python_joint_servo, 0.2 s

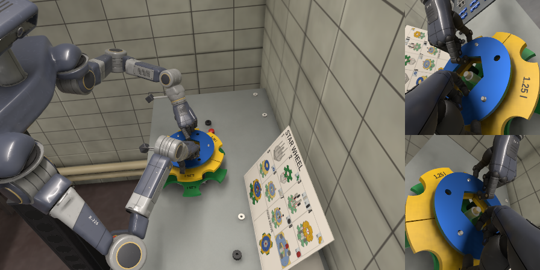R joints 24 51 -76 99 56 -69 -13, 428 53 149, 7 -1 -100, 26 97 1, 27, tips 17 19 108, 17 77 108, 6 45 63, -10 43 56, -22 42 51. L joints 73 71 -96 105 93 -59 -47, 424 204 149, 7 2 -100, -31 95 0, 27, tips 14 -19 108, 16 -77 108, 6 -45 63, -10 -43 56, -22 -42 51. Torso joints 690. Base. Camera 519 -661 974, -2 72 -69, 100 -4 -7
right.servo_j([0.423, 0.896, -1.322, 1.721, 0.977, -1.197, -0.221])
right.gripper.move(0.027)
right.move_thumb(0.017, 0.019, 0.108)
right.move_index(0.017, 0.077, 0.108)
right.move_middle(0.006, 0.045, 0.063)
right.move_ring(-0.010, 0.043, 0.056)
right.move_little(-0.022, 0.042, 0.051)
left.servo_j([1.277, 1.240, -1.674, 1.828, 1.625, -1.033, -0.820])
left.gripper.move(0.027)
left.move_thumb(0.014, -0.019, 0.108)
left.move_index(0.016, -0.077, 0.108)
left.move_middle(0.006, -0.045, 0.063)
left.move_ring(-0.010, -0.043, 0.056)
left.move_little(-0.022, -0.042, 0.051)
torso.move(0.690)
base.move(0.000, 0.000, 0.000)

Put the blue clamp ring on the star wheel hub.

right.servo_j([0.423, 0.894, -1.326, 1.724, 0.968, -1.196, -0.213])
right.gripper.move(0.012)
right.move_thumb(0.021, 0.042, 0.098)
right.move_index(0.020, 0.054, 0.099)
left.servo_j([1.279, 1.237, -1.682, 1.837, 1.608, -1.017, -0.792])
left.gripper.move(0.012)
left.move_thumb(0.020, -0.042, 0.097)
left.move_index(0.019, -0.054, 0.099)
left.move_ring(-0.011, -0.042, 0.056)
